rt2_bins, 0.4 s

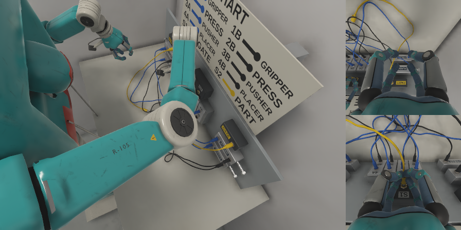R 496 37 211, 12 -1 -99, 71 70 8, 7, tips 0 -5 121, 8 0 121, 0 15 123, -13 0 123. L 334 280 200, 43 0 -90, -64 71 -31, 30, tips 0 22 123, 22 0 123, 0 -22 123, -22 0 123. Base. Camera 237 -331 764, 26 40 -88, 91 -40 9

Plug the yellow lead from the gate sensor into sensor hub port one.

0 135 128 127 128 128 129 255 128 128 128 128 128 128 128 128 128 128 128 128 128 128 128 128 128 128 194 128 128 128 128 128 128 128 128 128 128 128 128 128 128 128
